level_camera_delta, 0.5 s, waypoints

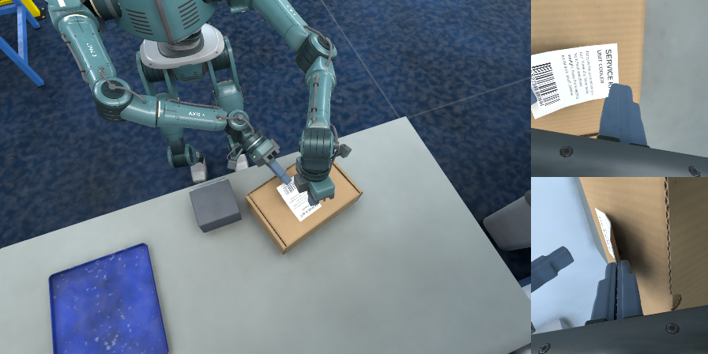R 51 769 342, 66 41 -64, -24 91 34, 0. L 114 725 266, 8 97 -21, 34 -23 -91, 0. Base. Camera 876, -1 91 42, 100 1 0

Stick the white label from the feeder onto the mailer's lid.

R500505502500500500501 L494556491499500500501 B500500500
